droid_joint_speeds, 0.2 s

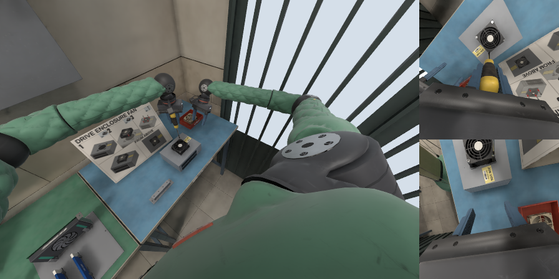R joints 38 64 -46 105 93 -82 -76, 680 -401 164, -11 41 -91, 96 28 1, 66. L joints 81 6 -90 93 81 -88 -128, 673 -248 257, 0 -1 -100, 58 81 -1, 29. Torso joints 874. Base. Head -38 50. Camera 125 -55 768, 50 -39 -77, -62 -79 0

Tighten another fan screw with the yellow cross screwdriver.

[0.00, 0.00, 0.00, 0.00, 0.00, 0.00, 0.00, 0.40, 0.03, 0.00, 0.03, 0.02, 0.03, -0.03, 0.01, 1.00, 0.000, 0.000, 0.000, 0.00, 0.00, 0.00]
